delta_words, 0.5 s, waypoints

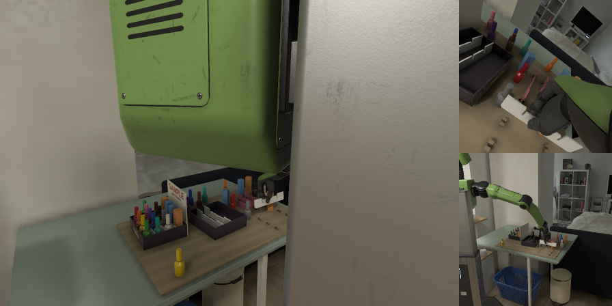R 148 401 931, 1 100 -1, -62 2 79, 0, tips 15 40 124, 24 53 125, 7 53 126, -10 41 58. Base. Camera 1310, 0 22 98, 100 0 0

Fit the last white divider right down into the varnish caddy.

R up 24 near 1 tipaway 1t501512496i499496499m499494497r500501498
